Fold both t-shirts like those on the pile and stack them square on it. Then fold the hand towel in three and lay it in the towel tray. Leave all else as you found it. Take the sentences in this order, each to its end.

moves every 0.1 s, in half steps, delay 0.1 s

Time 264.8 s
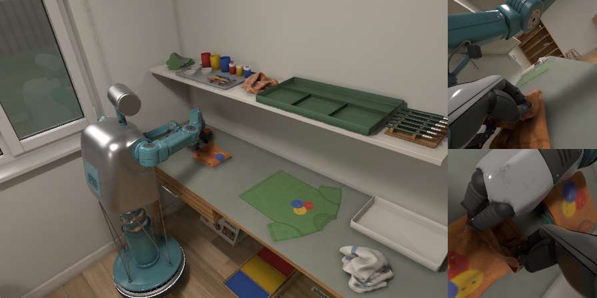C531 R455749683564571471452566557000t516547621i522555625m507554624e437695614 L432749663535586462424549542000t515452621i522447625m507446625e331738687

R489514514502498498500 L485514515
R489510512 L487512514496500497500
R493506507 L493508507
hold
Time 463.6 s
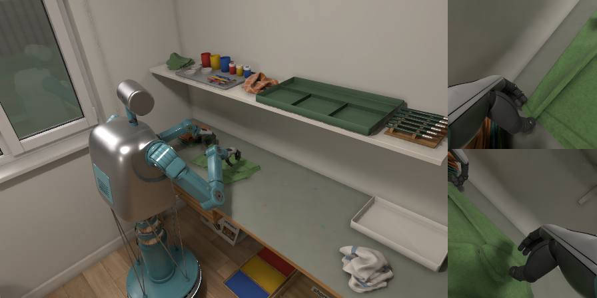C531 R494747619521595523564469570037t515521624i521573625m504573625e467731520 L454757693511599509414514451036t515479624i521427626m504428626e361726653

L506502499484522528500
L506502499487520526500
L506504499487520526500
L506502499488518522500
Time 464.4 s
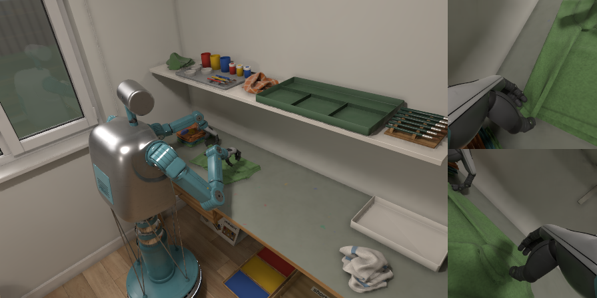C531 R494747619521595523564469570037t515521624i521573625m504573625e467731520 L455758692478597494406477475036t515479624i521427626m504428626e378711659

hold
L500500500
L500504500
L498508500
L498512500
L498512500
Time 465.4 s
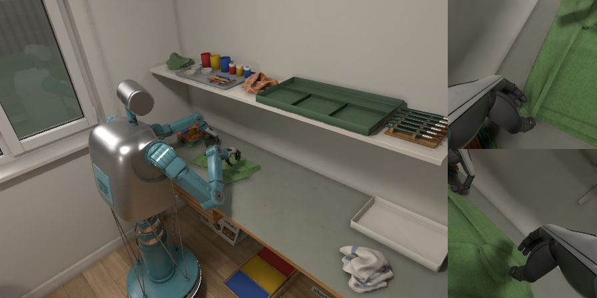C531 R494747619521595523564469570037t515521624i521573625m504573625e467731520 L455760691479598494406479475036t515479624i521428625m504429625e378711659

Li499499500
Lm501498500
hold
Li500499500
Lm500498501
L494512499t500503500i500496500m500495501
L492512498i500495500m500494501
L490512498i500494501m500493501
L488512498t500504501i500492501m500491501
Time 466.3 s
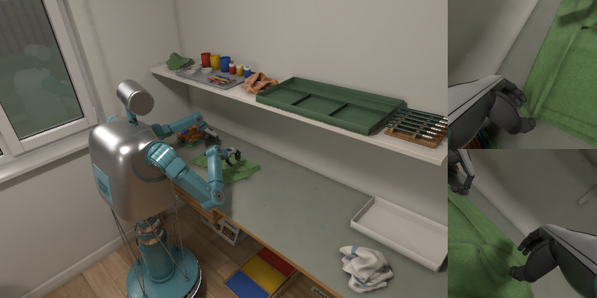C531 R494747619521595523564469570037t515521624i521573625m504573625e467731520 L455760691480598494406479475039t515481624i521427625m504427625e377712659

L488512498
L488514498t500505500i500490500m499489501
L488514498t500502500i500493500m499492501
L488514498t500506500i500488500m500488501
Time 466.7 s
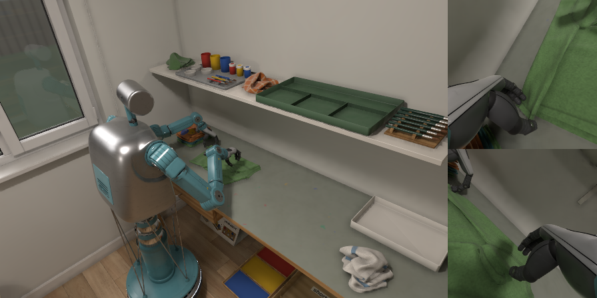C531 R494747619521595523564469570037t515521624i521573625m504573625e467731520 L453760691480598494405479475049t515485625i521421625m504421625e376713659

L490512498t500502500i500492500m500491501
L490512498t500506500i500487500m500486500
L490514498t500503500i500491500m500490501
L490514498t500507500i500486499m500486500
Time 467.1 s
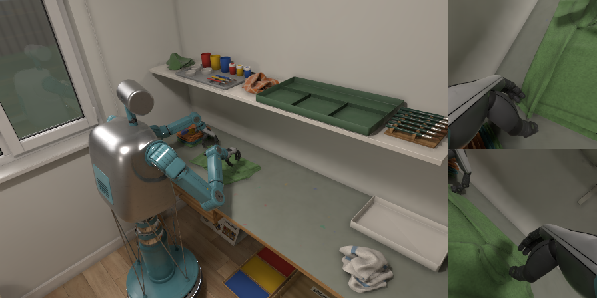C531 R494747619521595523564469570037t515521624i521573625m504573625e467731520 L452759691480598494405479475060t515490625i521415625m504414625e374714659

L492514498i500487499m500488500
L494514499i500488499
Li500490498
Lm500494500
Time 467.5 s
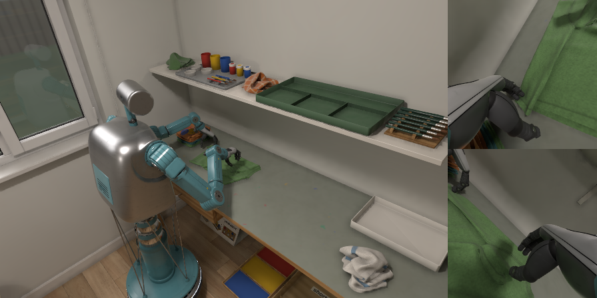C531 R494747619521595523564469570037t515521624i521573625m504573625e467731520 L450759690480598494405480475074t515496625i521408626m504406625e372715660

Lm500496500
Li500494499m500497501
Li500496500
Li500497500m499498501
Li500498500m499498501
Lm499499501
Li500498500
L500500502500500500500t500499500i500501500m500500501
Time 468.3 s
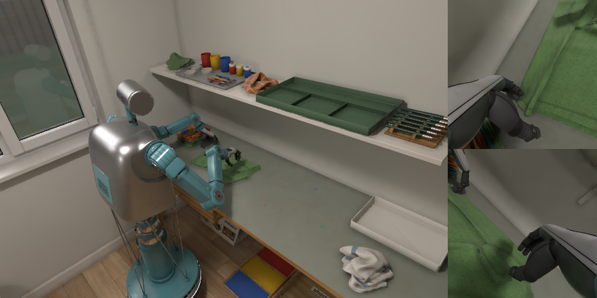C531 R494747619521595523564469570037t515521624i521573625m504573625e467731520 L450759690481598494405480475075t515497625i521406625m504407625e372715660

L496496499500498502500t500498500i500502500m500501500
L493490496500496502500t501489500i500509501m500504500
L493482495500494500500t500498500i500505501
L493476493501494496500t500496500i500505500
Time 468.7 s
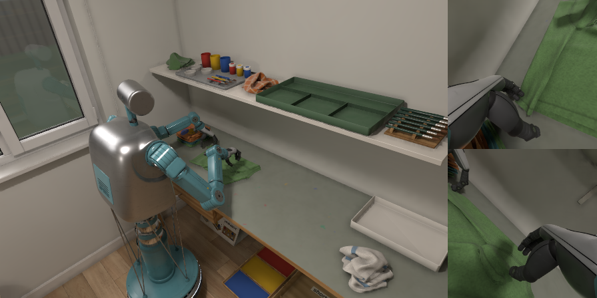C531 R494747619521595523564469570037t515521624i521573625m504573625e467731520 L450758690481598494406480474069t515493625i521410625m504408625e371716660

L495472493501494496500t500488499i500509499m500506499
L497472493501494496500t500502500i500500499m500503500
L499482496
L498494498500498498500
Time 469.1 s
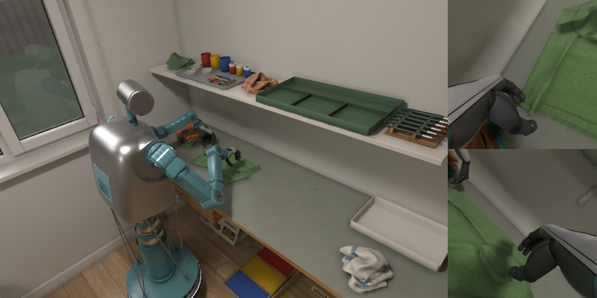C531 R494747619521595523564469570037t515521624i521573625m504573625e467731520 L449753689483598494406482470054t515485624i521418625m504414625e369716660

hold
hold
hold
R491500492498502502500 L496498491500498500500i500502501
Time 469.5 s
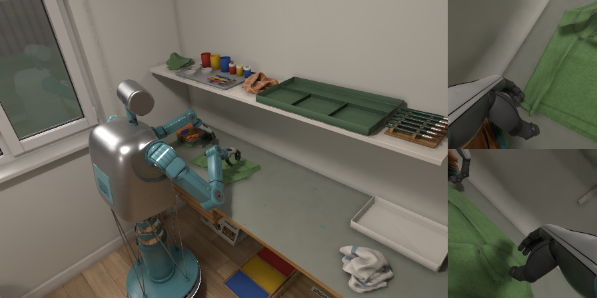C531 R494747619521595523564469570037t515521624i521573625m504573625e467731520 L449752688485599494407484468064t515493625i521414625m504414625e368717660

R481500484497506504500 L488496477502496498500t500495500i500506501m500502500
R472500476495508507500 L479496463503494494500t500499500i500503500
R467500473492510509500 L472496454504492493500t500497500i500502500
R463500470492510509500 L469496451503490494500t501484498i500510499m500507499
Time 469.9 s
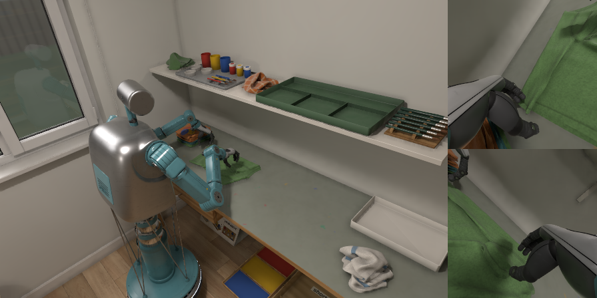C531 R490747616519596520568472568037t515521624i521573625m504573625e465732520 L446751684487599495407486466059t515490625i521418626m504415625e364720659

R461500468492512509500i500499500 L469494451503490494500t500497500i500503500m500505500
R464502466492512511500 L471494451503492494500t500498500i500503500m500502500
R464502466492512511500 L471496451501492494500i500499500m500502500
R464502466492512511500 L472496454501490494500t500498500i500502500m500501500
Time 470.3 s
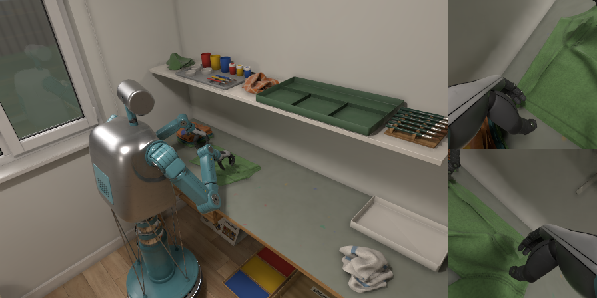C531 R482747609514598514575481564037t515521624i521573625m504573625e462734519 L440750674492600498409492459048t515484625i521423625m504420625e356726655

R464502466490510508500 L472496454503490494500t500492499i500505500m500502500
R463502468490510508500e489506502 L472494454503492494500t500498500i500501500m500504500
R463502470492512509500 L468494455503492494500t500493499i500505499
R463500468492512511500 L468494453503490494500t500501500i500501500m500501500
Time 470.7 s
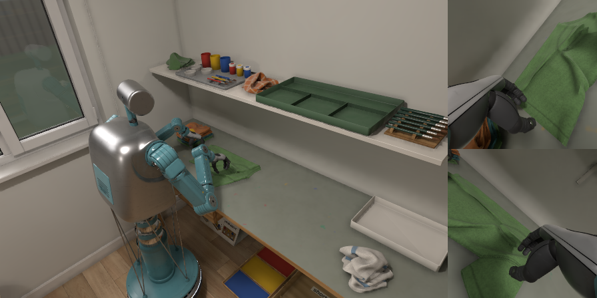C531 R474747601508599507580490558037t515521624i521572625m504573625e458736519 L434748664497600499412497453040t515479624i521426625m504422625e349731651

R466500467492510511500 L473496452503490494500t499500500m500501500
R473502470492508509500 L480496457503492494500t500495500i500503500m500503500
R480502478495506505500 L486498469t500500501i500501500m500502500
R490502490497504504500 L493500484500498498500t500497500i500503500
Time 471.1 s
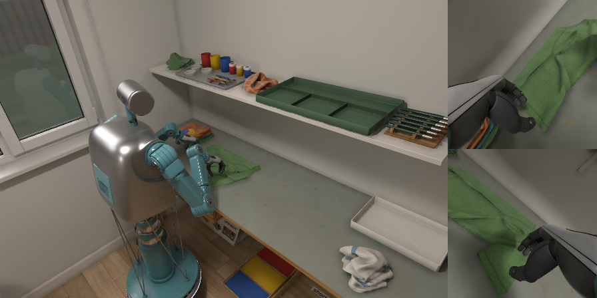C531 R467747594501600502585498552037t515521624i521572625m504573625e455738519 L429747654502600502415503447036t515478624i521428625m504425625e344735646

R496500497498502502500 L497500495t500503500i500499500m500501500
Lt500502500
hold
hold
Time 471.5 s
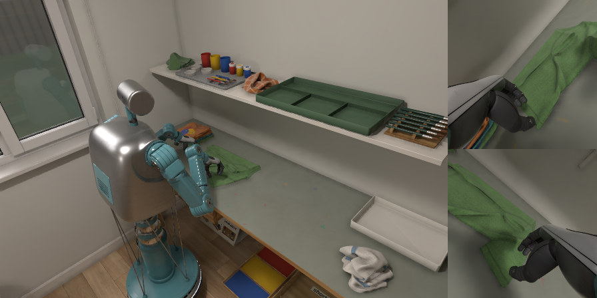C531 R466748593500600500586500551037t515521624i521572625m504573625e454738519 L428747652503600502416504446035t515478624i521429625m504427625e343735644

R498510502t500503500i500499500 L504510503m500501500
R495520505t501507499i500496500m500498500 L507520505t500499500i500501500m500502500
R493528507t500502500i500499500m500499500 L507528505t500495499i500502500m500501500
R493530507t500507499i500496500m500497500 L505532505t500498500m500502500
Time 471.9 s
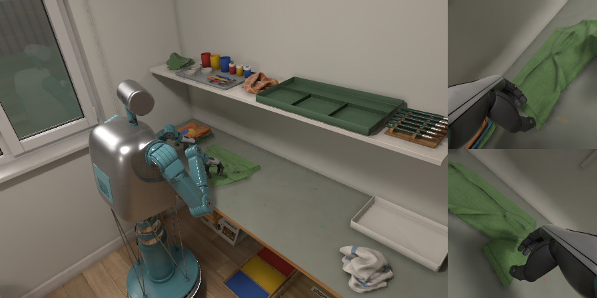C531 R465750593500600500586500551033t515524624i521571625m504573625e453739519 L428749653503600502416503446035t515478625i521428625m504428625e342736644

R493530505t500499500i500499500m500498500 L503532505t500496499i500502500m500501500
R496528501t500502500i500498500m500499500 L504530503t501491498i500505499m500503499
R498528502t500497500i500501500m500499500 L504528501t500499500i501500500m500500501
R500526502t500499500i501500500m500498500 L502526498t500496500i500503500m500502500
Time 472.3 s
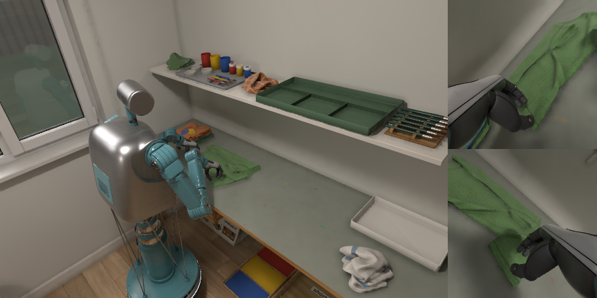C531 R464755594500600500586500551027t515527624i521568625m504570625e451740516 L429755654503600502416503446029t515474624i521431625m504430625e340736643

R500520502t500501500i500498500m500499500 L500522498t499504501i500499500
R500512502t500500501i500499500m500499500 L500516498i500499501m500501500
R500506500t500503500i500498500m500499500
Rt500499500i500501500 L500502500
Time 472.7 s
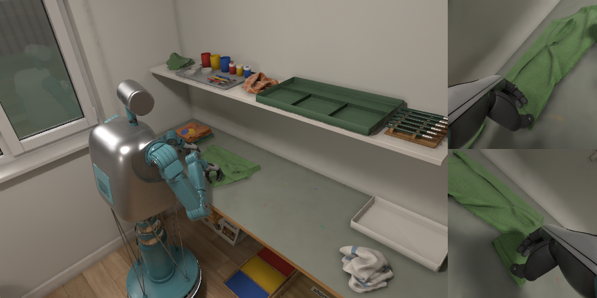C531 R464760595500600500586500551027t515526624i521567625m504569625e450740515 L430760654503600502416503446026t515473624i521432625m504432625e339737641

hold
Lt500501501
hold
hold
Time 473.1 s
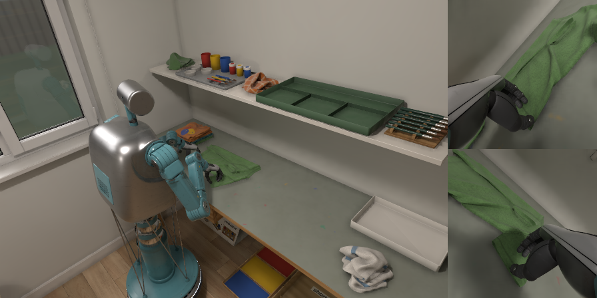C531 R464760595500600500586500551027t515526624i521568625m504568625e450740515 L430761654503600502416503446029t515475625i521431626m504431625e339737641

R500504500 L500504500
R500508500 L500508500
R500510500 L500510500
R500508500 L500510500t500500499
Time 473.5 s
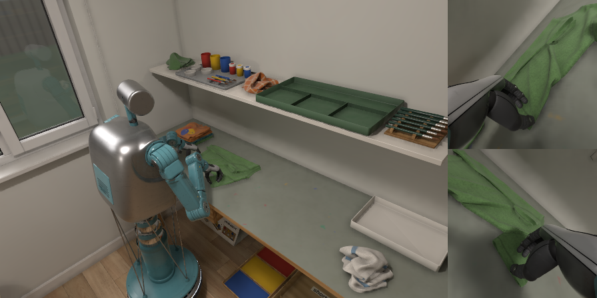C531 R464761595500600500586500551028t515525624i521568625m504568625e449740514 L430761654503600502416504446029t515475625i521431626m504431625e339737641

R500510500
Rm500501500 L500508500
R500508500 Lt501499500i500501499
R498506500m500501501
Rt500499501
Rt500503500i500498500m500499500 Li500501500m500501500
Rt501507499i500495499m500498499 Lt501495499i500504499m500502499
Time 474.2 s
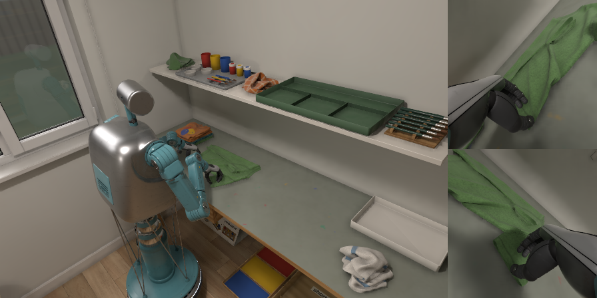C531 R464761595500600500586500551028t515525624i521568625m504568625e449740514 L430762654503600502416503446028t514475624i521432625m504431625e339737641

Lt501491498i500506499m500503499
Rt501504499i500498500 Lt501490498i500506499m500503499
R502506500 Lt501493499i500503500
Rt501505499i500498500m500498500 Lt501491498i500505499m500504499
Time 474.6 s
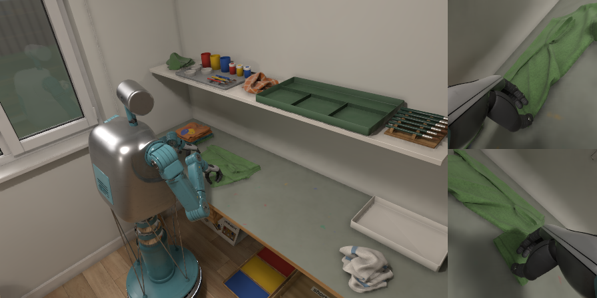C531 R463761595500600500586500551022t515528624i521564625m504567624e449740514 L429762653503600502416503446019t515469623i521437624m504434624e339737641

Rt501510498i500495499m500497500 Lt501491498i500506498m500504499
Rt501510498 L500506500t501495499i500504499m500503500
Rt501507499m500498500 L500506500t500501501i500501501
Rt500501500i500499500 Lt500504502i500499501
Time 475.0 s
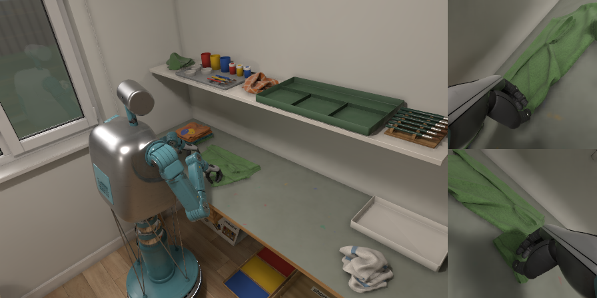C531 R464762595500600500586500551012t516535622i521561624m504564624e449740514 L430762654503600502416504446006t516461621i521442623m504438624e338737641

R498506498t500498501 Lt499505502i500498501m500500501
Rt499496501i500500501 L498508500m500501501
R498508498i500501500 Lt499504501
Rt499496501i500501500
Rt500496501i500502500 L498508500t500505501i500496501m500499500
R498506498t500495502i500503501m500502501 Lt499504502i500496502m500499501
Rt500502500i500499500m500499500 Lt499505502i500495502
Rt501510497i499493498m500496499 L500506500t500502501i500498501
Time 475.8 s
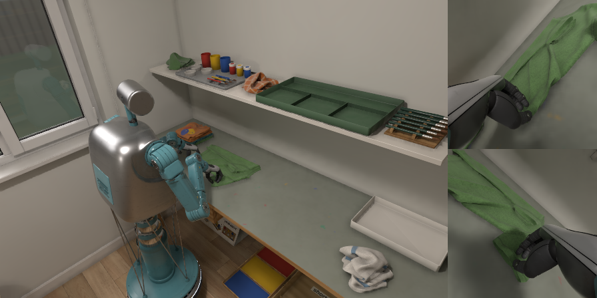C531 R464762595500600500586500551013t516535623i521562624m504564624e449740514 L430762654503600503416504446010t516465623i521441624m504438624e338737640

R500508500t501516494i499489496m500494498 Lt500497499i500502499m500502499
Rt502521491i499485494m500492497 Lt501492498i500505499m500504499
Lt501487496i500508498m500505499
Rt503525487i500482492m500493497 L498506500t502482493i499512496m500507498
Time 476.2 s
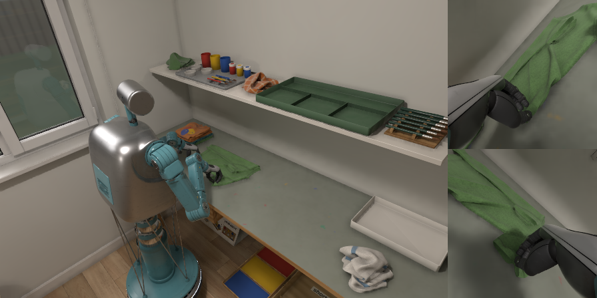C531 R464762595500600500586500551000t516543621i520557623m504559623e449740514 L430762654503600502416504446007t515463623i521442624m504439624e338737641

Rt504526486i500481492m500494498 Lt502479490i499515493m500508496
R498506500t504526485i497480491m500493498 L498506500t503475487i499519491m501509496
Ri492485493m501492497
R498506498t504521489i493486494 Lt504477488
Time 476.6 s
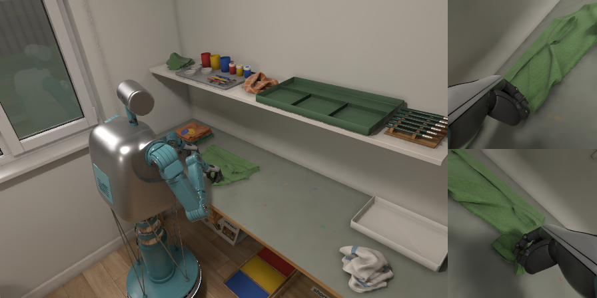C531 R464762595500600500586500551000t516549619i526552622m504556622e449740514 L430762653503600502416504446000t515456621i520444624m504445622e338737640

R500508498t505518491m501492498 L500508502t504478489i501519492m500506498
Rt505515493i499485494m500493498 Lt503481491i502517493m500505498
Rt508514494i503487495 L498508502t503483493i502516494m500504499
R500508498t509523488i501481491m501488495 Lt504474486i500522490m500508497
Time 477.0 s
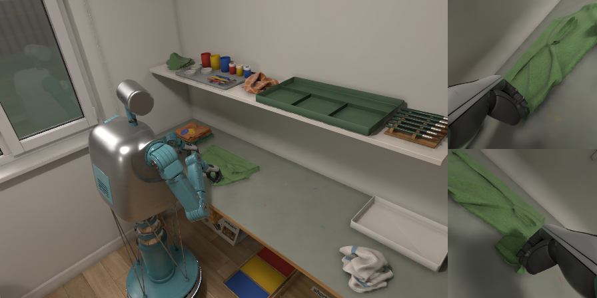C531 R464762595500600501586499551000t509549619i517553623m504559624e449740514 L430762653504600502416504446000t515455621i519444624m504446623e338737640

Rt509525485i497481489m501487494 Lt504470483i498524488m500509496
Rt509526484i497481489m501486494 Lt504470481i498525487m501509495
R500506498 Lt504470482i498526487m501508496
L500508498m501508496
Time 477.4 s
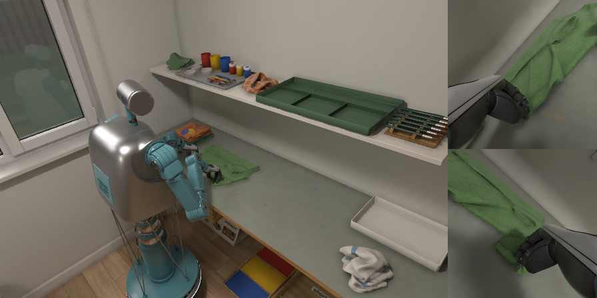C531 R464762595500600500586499551000t511549619i522551623m504558624e449740514 L430762654503600502416504446000t516453621i521445625m504450622e338737641

Ri497481489
Lt504469481i498527486
L498508498m500508496
hold
hold
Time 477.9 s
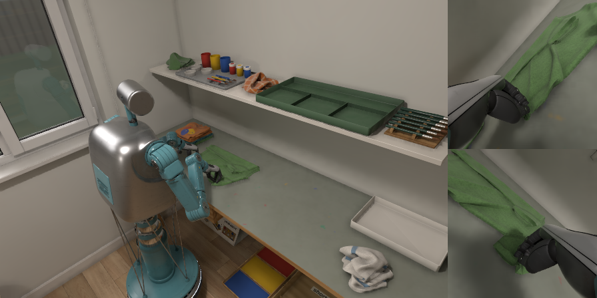C531 R464762595500600500586500551000t511549619i522551623m504558624e449740514 L430762654503600503416504446000t517453621i521445625m504450623e338737641

R501502496 L494504501m501508496
R503498494500498500500 L489500502497500504500
R503490494 L484496507497500506500
R503482494500498500500t508526484 L482490511m501508495
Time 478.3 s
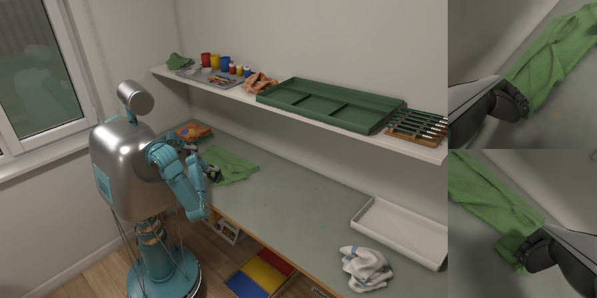C531 R464761594500600500586500552000t512549619i522551623m504558625e449740513 L428762654502600501416503446000t516452621i522445625m504451623e338737641

R501478494500496502500 L481486515497500504500i497528485
R500478492i497480489 L481484515
R501482494500498500500 L484486511
R501486496 L486492508500500502500
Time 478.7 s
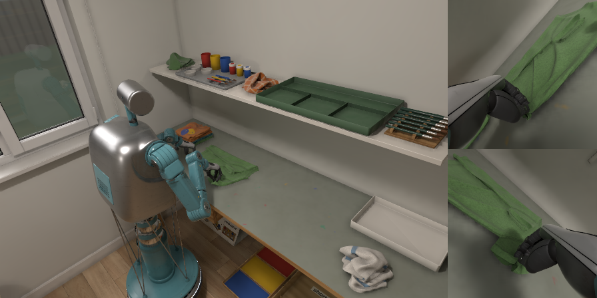C531 R464757593500600500585500553000t511549619i522551623m503558625e451739513 L424759657500600500416500446000t517452621i522445625m506451623e336736643

Rt509527484m501486493
hold
hold
hold
R504492503498498500500m503485493 L500496502498500502500
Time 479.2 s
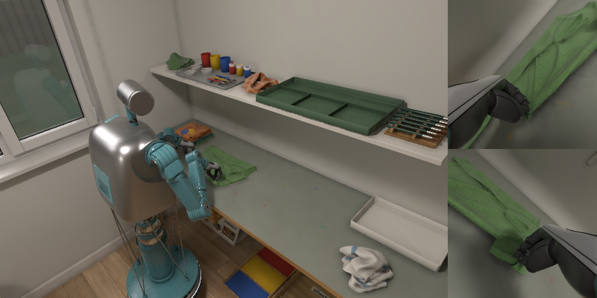C531 R464756593500600500584500554000t511550620i522551623m502558625e451739513 L423758657499600500416499446000t517452621i522445625m506451623e335735644

R507482507498496502500 L502492502497498504500
R514476513 L506488503497498504500
R519474516499498504500 L507488504497496506500
R525474517497496504500 L509488508497496506500
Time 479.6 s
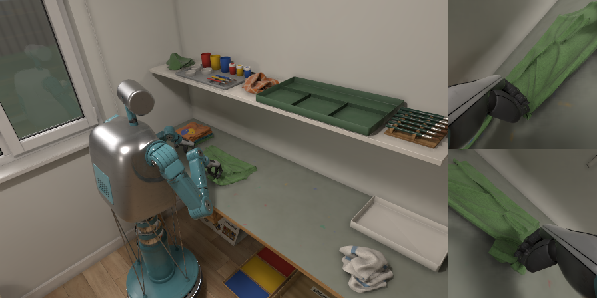C531 R465753594499600499583501555000t512550620i522551623m505558625e453739517 L423757658498600499416497445000t517452621i522445625m506451623e337735645

R528478522497496504500 L508490510495496505500
R531480527495494505500 L512492513495496507500
R533482529495492507500 L514494513494496509500
R539486532492490509500 L515494515494496511500
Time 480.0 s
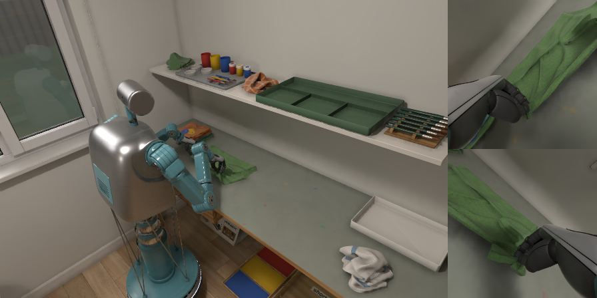C531 R471748598496600497582505558000t512550620i522551623m505558625e457737524 L425754660493600495418492443000t517452621i522445625m506451623e342734647

R542488533492490511500 L517496518492496511500
R544488535492490511500 L519498518492498511500
R542492535494490511500 L519500518492498511500
R538500536492490511500 L519502516492498511500
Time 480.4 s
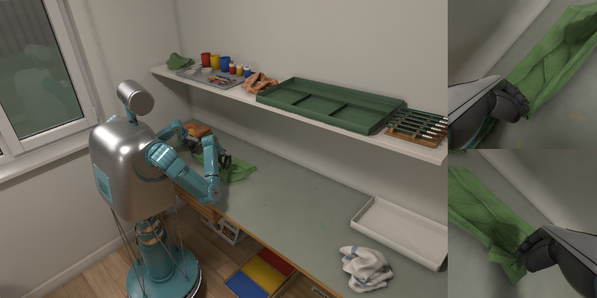C531 R480745605489599490576515563000t512550620i522551623m505558625e463732533 L429753663486598489421482441000t517452621i522445625m506451623e351732649

R536506536490492510500 L519502516492498511500
R536512536490492510500 L515506515492498511500
R536518534490492510500e522470533 L516508513494498509500
R534526533490492510500e527466528 L516510513494498509500
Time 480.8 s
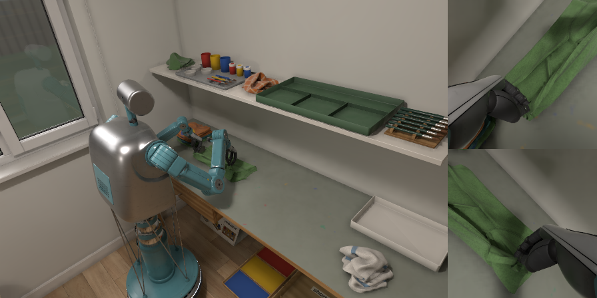C531 R487746613482597482571526566000t512550620i522551623m505558625e467726542 L432754666478596483424472442000t517452621i522445626m506451623e358729651

R533530531492494511500e526464525 L514510511492498511500
R528530526492494509500e518470522 L511510508494500509500
R521522518495496507500e515476517 L507508505497500506500
R510512510497498504500e509486508
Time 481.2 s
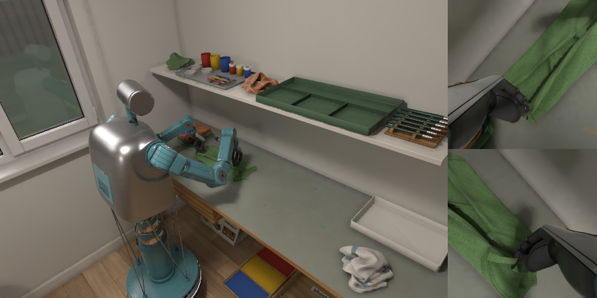C531 R494751619476593474565536567000t512550620i522551623m505558625e472719548 L435756668471593478426464443000t517452621i522445626m506451623e364726652

L502500500
L500500500500500500500
hold
hold
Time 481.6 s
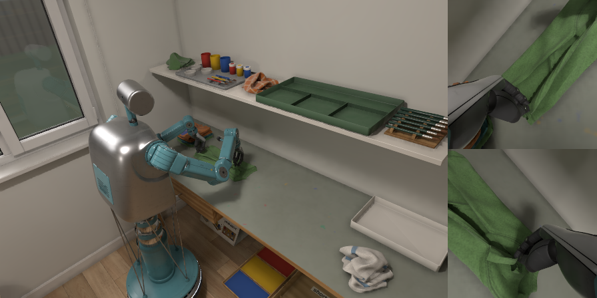C531 R495753620474593472564538567000t512550620i522551623m505558625e474717549 L435756668470593477427463443000t517452621i522445626m506451623e365726652

hold
R504506503500500502500 L502502500498500502500
R505512505497500504500 L504506503
R506514509497500504500 L506508503497500504500
R506514509495500503500t507526485e506486513 L506510503497500506500t503471483i497527485
